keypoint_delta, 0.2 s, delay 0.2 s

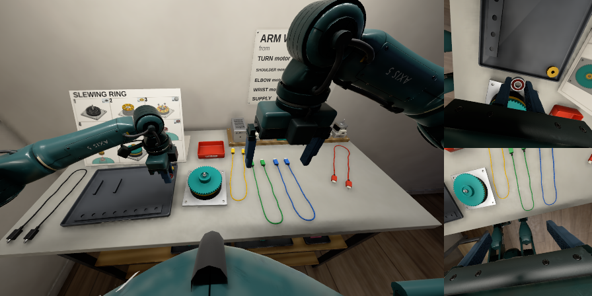R 116 227 220, 0 100 0, 100 0 6, 110. L -177 400 316, 0 100 0, -9 0 100, 27. Base. Camera 482, 0 66 75, 100 0 0

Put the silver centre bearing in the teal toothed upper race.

R500500500 L563471503501500489499500511 B500500500
